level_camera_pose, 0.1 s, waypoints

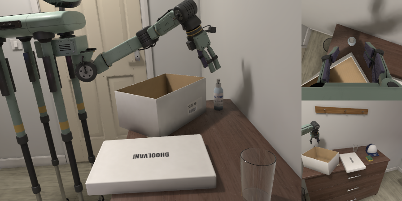R 228 211 1020, 39 91 12, 29 0 -96, 69. Camera 1255, -3 32 95, 100 9 0
R557553505539591512529500404069

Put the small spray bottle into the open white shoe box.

R563565507523597507529500404067
